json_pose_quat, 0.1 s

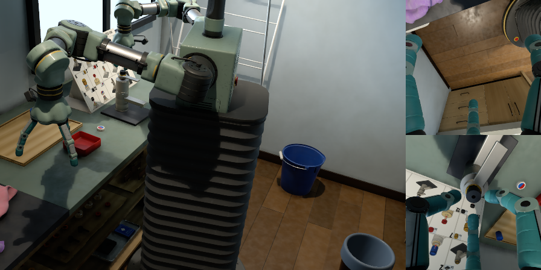R 434 -376 1032, 0 0 -100, 34 94 0, 39, tips 0 -28 146, 23 13 146, -24 14 146. L 348 492 1138, 0 0 -100, 0 -100 0, 142, tips 0 82 147, 71 -41 147, -71 -41 147. Base. Camera -111 1419 1786, 8 -86 -50, -98 -15 11
{"right": {"position": [0.434, -0.376, 1.032], "rotation": [0.001, 0.172, 0.985, -0.002], "gripper": 0.039, "thumb": [0.000, -0.028, 0.146], "index": [0.023, 0.013, 0.146], "middle": [-0.024, 0.014, 0.146]}, "left": {"position": [0.348, 0.492, 1.138], "rotation": [0.000, -1.000, 0.000, 0.001], "gripper": 0.142, "thumb": [0.000, 0.082, 0.147], "index": [0.071, -0.041, 0.147], "middle": [-0.071, -0.041, 0.147]}, "base": [0.000, 0.000, 0.000]}

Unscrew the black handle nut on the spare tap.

{"right": {"position": [0.434, -0.374, 1.010], "index": [0.024, 0.014, 0.146]}, "left": {"rotation": [0.000, -1.000, 0.000, 0.000]}}
